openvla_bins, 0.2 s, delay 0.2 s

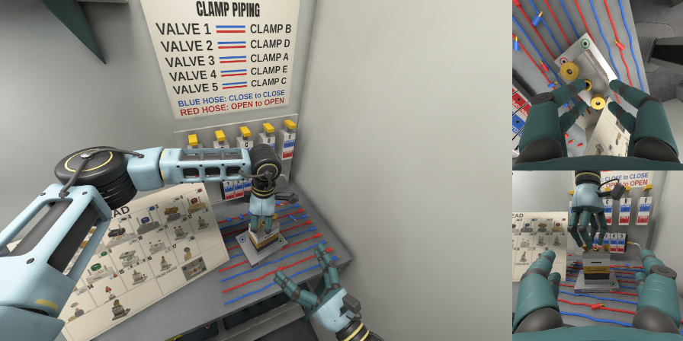R 112 234 447, -51 -59 63, 86 -32 40, 112, tips 19 -66 131, 19 66 131, -19 66 131, -19 -66 131. L 17 156 536, 0 78 62, -9 62 -78, 31, tips 19 24 131, 19 -24 131, -19 -24 131, -19 24 131. Base. Camera 1473, 0 -78 -62

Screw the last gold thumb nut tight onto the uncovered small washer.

128 128 128 128 128 128 255 128 128 128 128 128 128 128 128 128 128 128 128 123 125 132 129 65 78 72 128 128 128 128 128 128 128 128 128 128 128 128 128 128 128
